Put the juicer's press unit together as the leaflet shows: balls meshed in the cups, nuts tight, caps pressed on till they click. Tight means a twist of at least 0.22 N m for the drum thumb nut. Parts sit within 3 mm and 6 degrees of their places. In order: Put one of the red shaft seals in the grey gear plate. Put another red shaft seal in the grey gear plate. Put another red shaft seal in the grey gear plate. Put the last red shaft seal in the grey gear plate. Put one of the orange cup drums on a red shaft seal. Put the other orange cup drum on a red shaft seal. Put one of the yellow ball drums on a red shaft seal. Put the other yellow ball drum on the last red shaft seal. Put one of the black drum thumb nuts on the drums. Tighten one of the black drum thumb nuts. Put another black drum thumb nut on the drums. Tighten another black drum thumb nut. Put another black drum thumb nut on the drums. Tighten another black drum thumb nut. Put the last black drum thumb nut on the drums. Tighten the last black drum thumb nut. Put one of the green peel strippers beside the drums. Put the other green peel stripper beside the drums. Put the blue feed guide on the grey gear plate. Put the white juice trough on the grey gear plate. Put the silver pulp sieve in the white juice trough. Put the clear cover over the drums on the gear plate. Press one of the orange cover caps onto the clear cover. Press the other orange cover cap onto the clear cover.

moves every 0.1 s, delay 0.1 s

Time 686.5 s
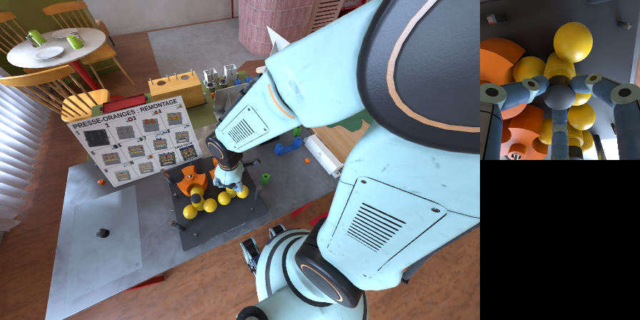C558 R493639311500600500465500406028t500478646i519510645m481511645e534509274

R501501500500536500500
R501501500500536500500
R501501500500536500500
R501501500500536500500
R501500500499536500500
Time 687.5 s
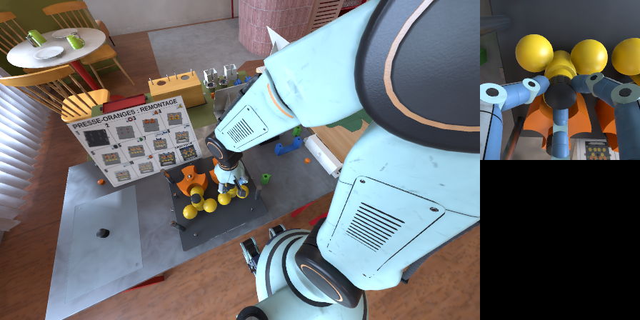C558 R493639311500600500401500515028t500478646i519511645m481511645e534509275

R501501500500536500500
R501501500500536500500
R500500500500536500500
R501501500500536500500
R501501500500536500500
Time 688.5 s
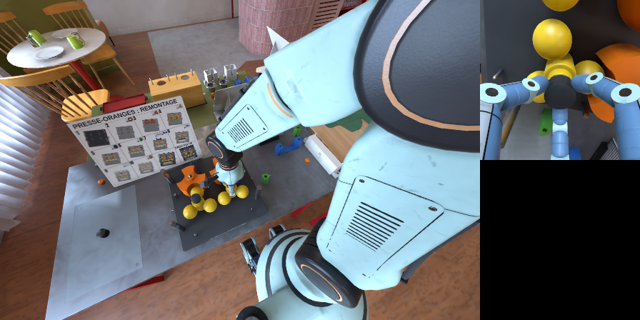C558 R493639311500600500495500600028t500478646i520511646m481511645e534509275

R501501499500535500500
R501500500500536500500
R500501500500536500500
R500501500500535500500
R500500500500535500500
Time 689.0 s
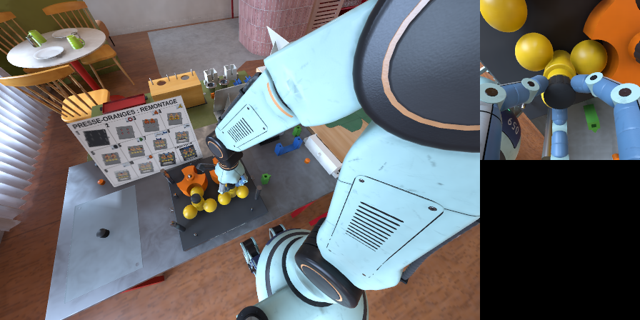C558 R493639311500600500560500580028t500478646i519510646m481510645e534509275

R500500500500536500500
R500501500500536500500
R500501500500535500500
R500500500500535499500
R500501500500535499500
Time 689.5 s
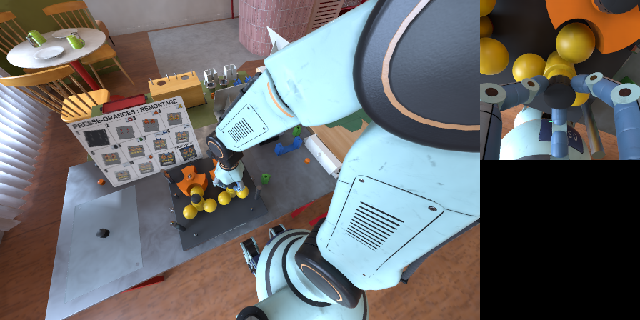C558 R493639311500600500597500525028t500478646i519510645m481510645e534509275

R500501500500533500500
R500500500500529500500
R500501500500523500500
R500501500500517500500
R500500500500510500500
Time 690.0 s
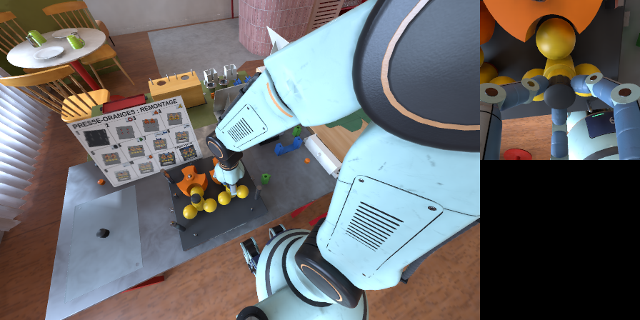C558 R493639311500600499595500469028t500478646i519510645m481510645e534509275

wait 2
R500500500t500507497i492496496m507494496
Rt500503499i496498499m503498499
Rt500499500i501500500m499500500
Rt500497500i502501500m498501500
Rt500495500i504502500m496502500
Rt500493500i506504500m494504500
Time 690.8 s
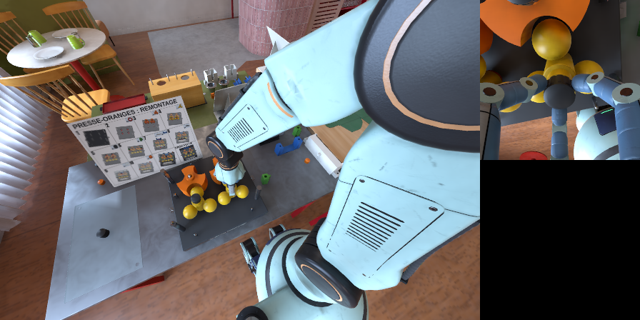C558 R493639311500600499592500461032t500475646i521511646m479511646e534509275

Ri505504501
Rm496503501
hold
hold
hold
R500499501500493500500
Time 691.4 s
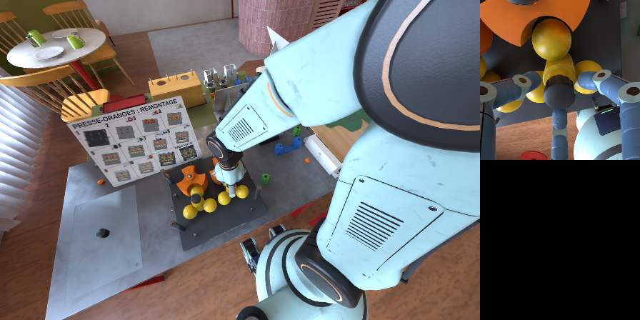C558 R493639311500600499592500461045t500469646i526515647m473515647e534509275

R500499501500484500500i501500500
R500500500500474500500
R500501500500465500500
R500500500500457500500
R500500500500452500500
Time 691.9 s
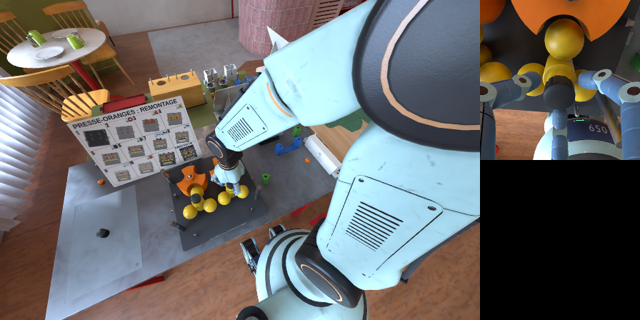C558 R493639311500600500600500506046t500469646i527515647m473515647e534509275

R500500500500449500500
R500500500500448500500
R500500500500447500500
R500500500500448500500
R500500500500449500500
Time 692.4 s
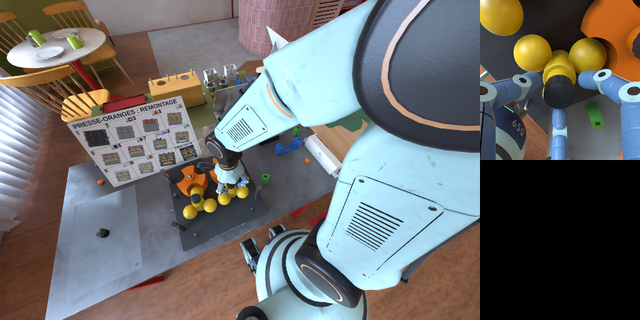C558 R493639311501600500551500586046t500469646i527515647m473515647e534509275

R500500500499448500500
R500500500499447500500
R500500500500448500500
R500500500500447500500
R500500500500448500500
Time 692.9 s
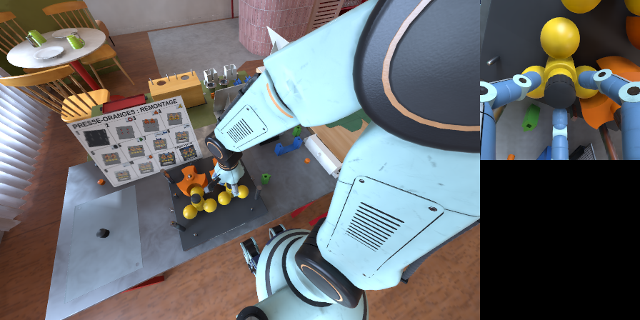C558 R493639311500600500456500590046t500469646i527515647m473515647e534509275

R500500500500449500500
R500500500500447500500
R500500500500448500500
R500500500500449500500
R500500500500448500500
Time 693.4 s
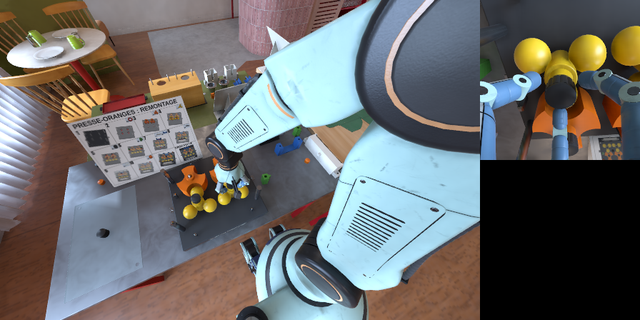C558 R493639311500600500401500513046t500469646i527515647m473515647e534509274

R500500500500448500500
R500500500500447500500
R500500500500448500500
R500500500500448499500
R500500500500447500500
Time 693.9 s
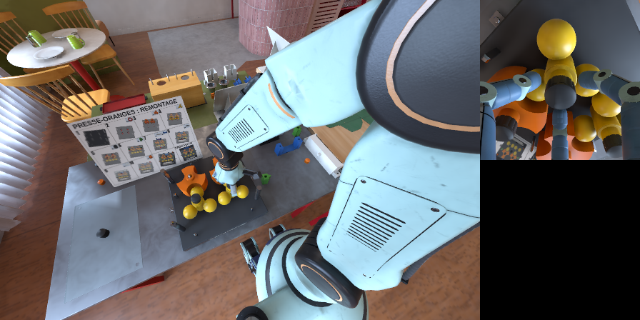C558 R493639311500600500435500424046t500469646i527515647m473515647e534509274

R500500500500448500500
R500500500500449500500
R500500500500453500500
R500501501500458500500
R501501501500467500500
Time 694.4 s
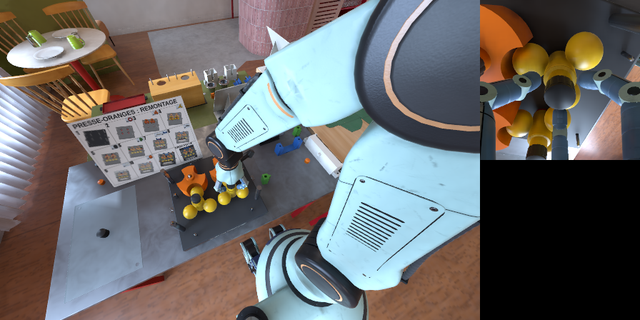C558 R493639311500600500524500403046t500469646i527515647m473515647e534509275

R501500500500475500500
R500499500500485500500
hold
hold
Rt500502501i497499500m503498500
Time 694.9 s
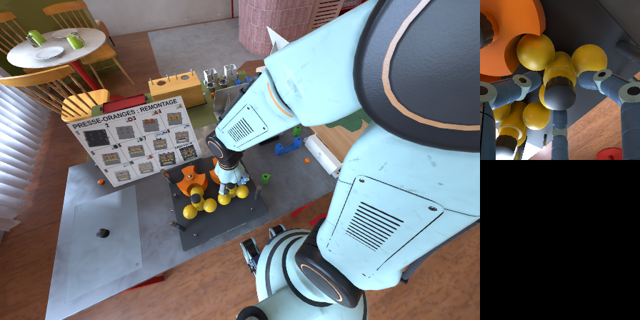C558 R493639311500600500553500415046t500469646i527515647m473515647e534509275

Rt500504501i496498500m504498500
Ri496498500m504498500
Rt500506500i496498500m504498500
Rt500502499i498499499m502499499
Rt500506498i494496498m506496498
Rt500501500i499499500m501499500
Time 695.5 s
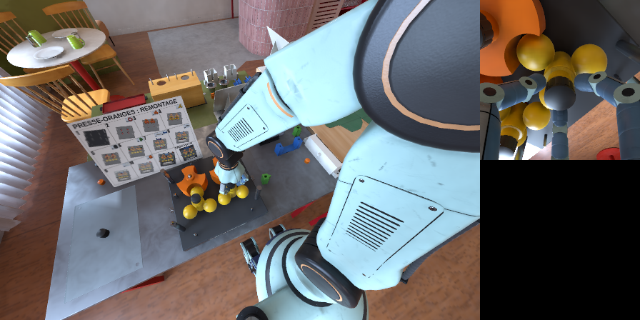C558 R493639311500600500553500415035t500475647i522513646m478513647e534509275

Rt500504499i496498499m505497499
Rt500505498i494497498m507496497
Rt500503499i497498499m504497498
Rt500503499i497498499m505497498
Rt500504499i496498498m506496497
Ri495497498m507496497
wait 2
R500500500500502500500
R500501500500509500500
R500501500500517500500
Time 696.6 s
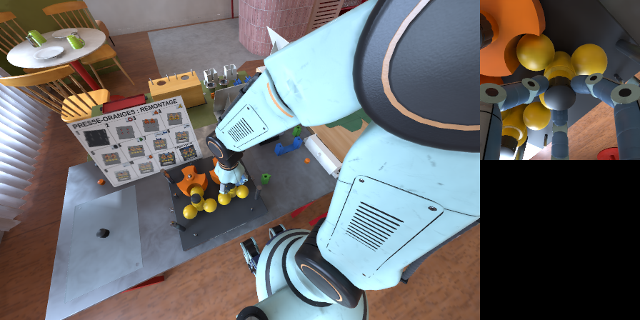C558 R493639311500600500552500414029t500478646i519511645m480512646e534509275

R500501500500524500500t500504498
R500501500500530500500i495498498
R500501500500536500500i494498498m506495498
R500501500500539500500t500505498i493498497m507494497
R500500500500541500500t500506498i491497496m508493496
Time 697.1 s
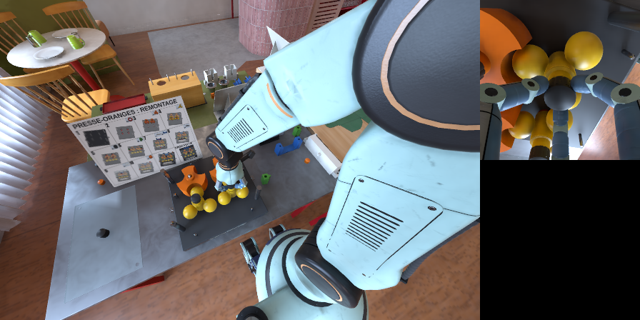C558 R493639311500600500505500400029t500478645i519510645m480512646e534509275

R500501501500541500500m509493496
R500501501500540500500
R500500501500541500500t500505498i493497497m508494496
R500501501500541500500t500506498i491496497m509493496
R500501501500540500500
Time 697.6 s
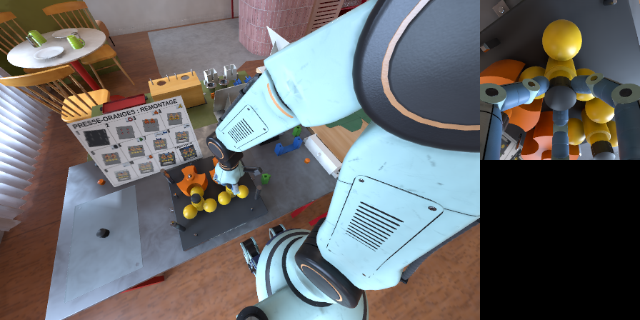C558 R493639311500600500434500425028t500479645i519511645m480512646e534509275

R500500501500541500500m508493496
R500500501500542500500i490496496
R500501501500541500500
R500501501500541500500
R500501501500540500500
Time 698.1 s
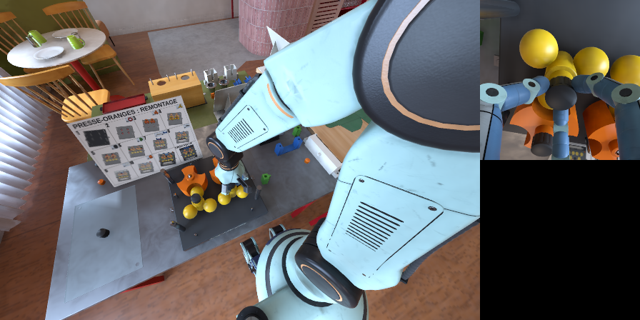C558 R493639311500600500400500493028t500479645i520511645m481512646e534509275

R500500501500541500500
R500500501500541500500
R500501501500541500500
R500501501500541500500
R500501501500540500500
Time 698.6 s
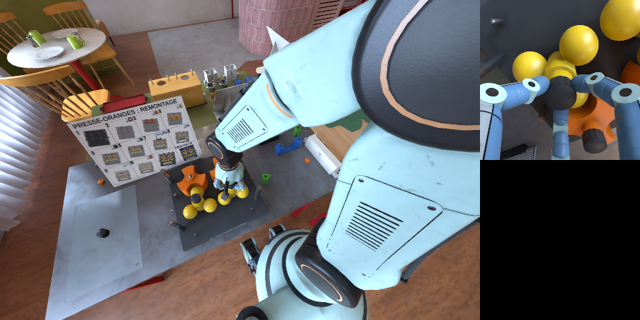C558 R493639311500600500424500565028t500478646i520511645m481512645e533509275

R501500501500540499500
R501500501500541499500
R501501501500541500500
R501501501501540500500
R501501501501540500500
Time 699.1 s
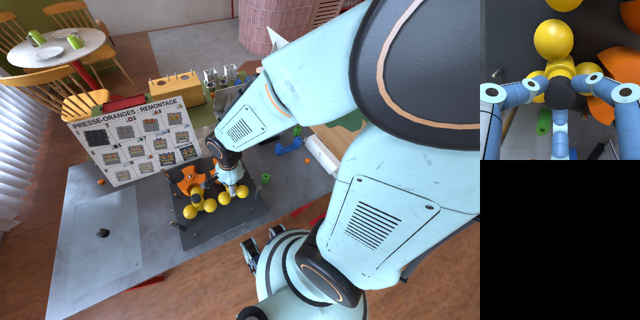C558 R493639311500600499492501600028t500478646i520510645m481511645e533509275

R501501501500541500500i490498496m507494497
R501501501500541500500
R501500501500541500500
R501500500500541500500
R501501500500540500500
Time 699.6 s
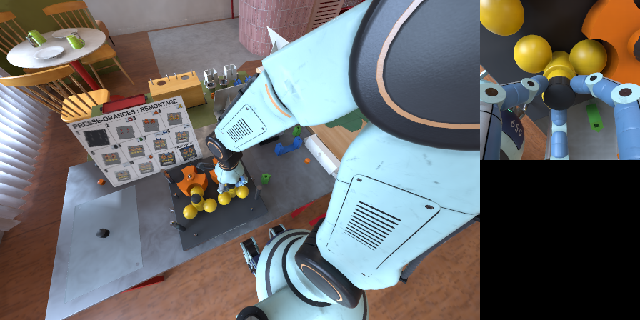C558 R493639311500600500564500577028t500477646i519510645m480511646e533509275

R501501500500541500500
R501501500500541500500
R501501500500541499500
R501501500500539499500
R501501500500535500500
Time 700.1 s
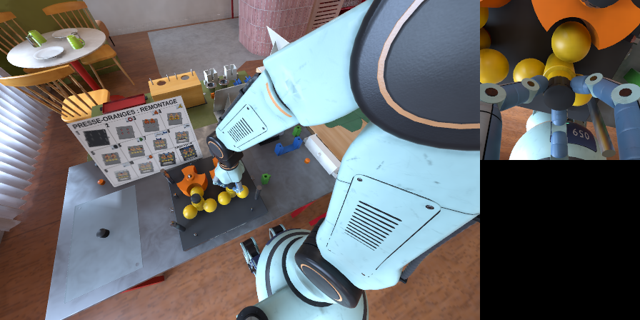C558 R493640311500600500599500510028t500477646i519510645m480510646e533509275

R501501500500530500500i492497497
R500500500500523500500
R500500500500516500500
Ri494498498m507496497
Rt500505498i496499499m506497498
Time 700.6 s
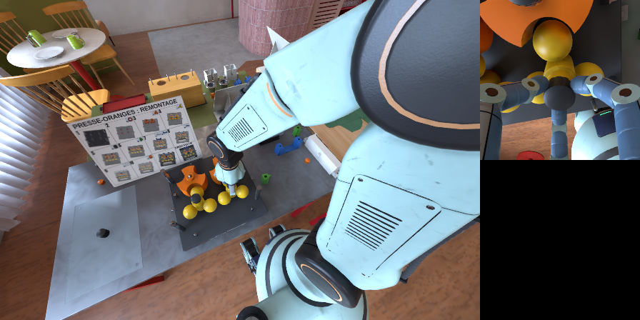C558 R493639311499600500592500461028t500478646i518511645m480511646e533509275

R500501500500500499500
Ri495498498
Rt500506498i494497498m507496497
R500500500t500504499i496498499m505497499
Rt500501500i499500500m501499500
Rt500498500i501501500m498501500
Rt500496500i503502500m497502500
Rt500493500i506503500m495503500
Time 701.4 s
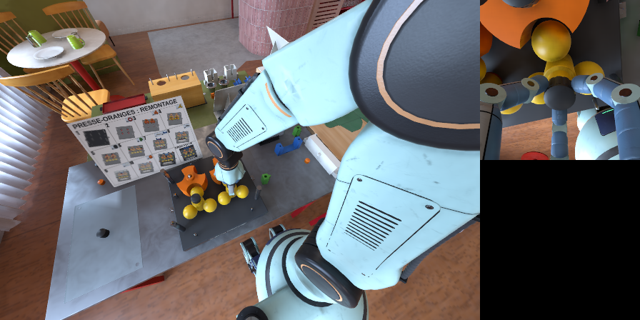C558 R493639311500600500591500459031t500477646i520511646m479512646e533509275

Rt500494500i506504500m495503500
Ri505503501
hold
hold
R500499500
R501499500500497500500
